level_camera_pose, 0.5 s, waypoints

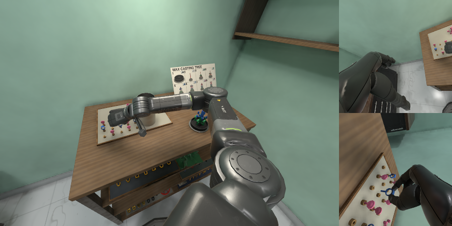R -238 441 425, -27 77 58, -91 0 -42, 3, tips 15 33 124, 16 57 125, 7 45 64, -10 41 57, -22 41 51. L -281 20 90, 0 100 -1, 75 0 -66, 96, tips 15 12 123, 21 -106 124, 4 -106 125, -13 -107 122, -28 -104 102. Head -49 37. Camera 530, 4 64 77, 100 -6 0
R440610356473577558409500458003t500500500i500500500m500500500r500500500l500500500 L430505272500600499575500434096t500500500i500500500m500500500r500500500l500500500 E500500

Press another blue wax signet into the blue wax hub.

R463599360473577558409499458000t502511497i502489496r500502499l500501499
